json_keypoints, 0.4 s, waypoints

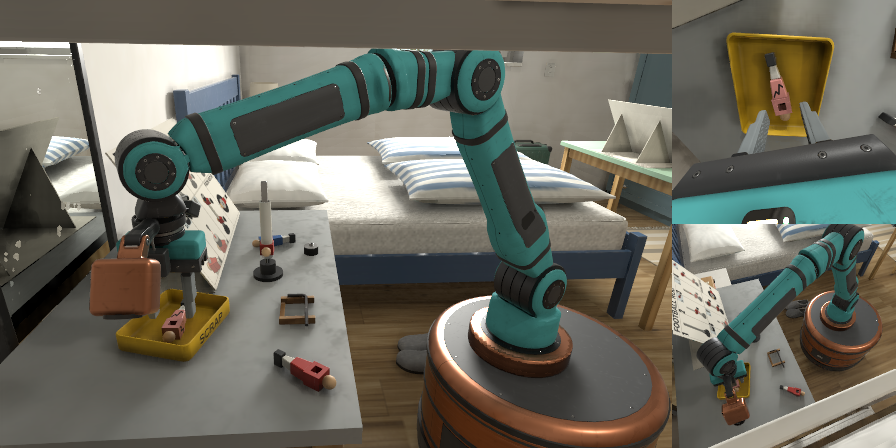R 761 503 53, 0 0 -100, -99 -17 0, 44. Camera 451 1026 414, 11 -92 -37, -99 -12 2
{"arm": {"points": [760.1, 502.9, 172.9, 792.0, 508.7, 53.0, 729.2, 497.7, 52.8]}}

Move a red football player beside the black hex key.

{"arm": {"points": [640.0, 537.0, 189.8, 666.5, 557.4, 69.9, 614.0, 517.0, 69.7]}}
